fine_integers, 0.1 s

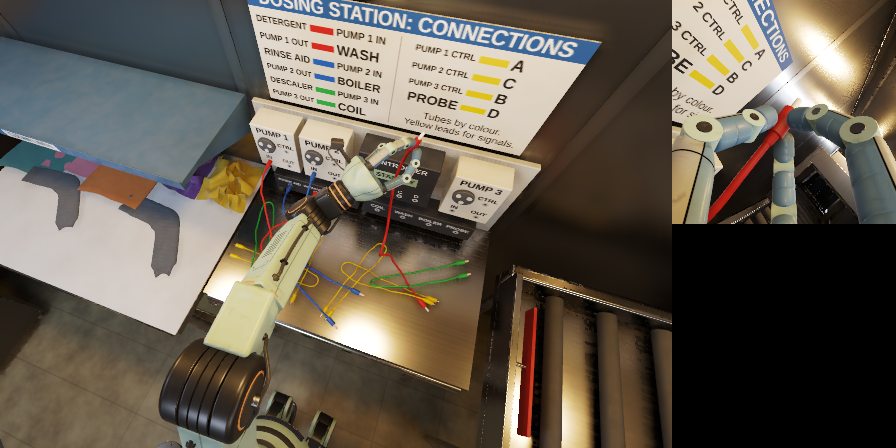R 654 -102 1431, 72 -59 36, -70 -62 36, 12, tips 0 -15 146, 10 5 144, -14 8 146. Base. Camera 199 -141 1909, 44 20 -88, 38 -93 -2
65414,-10181,143086,13963,-2041,17598,1244,0,-1479,14575,1032,538,14423,-1418,790,14630,0,0,0

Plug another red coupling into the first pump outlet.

65694,-10258,145425,13849,-1902,17523,0,0,-1088,14423,965,537,14430,-950,306,14355,-12,2,2
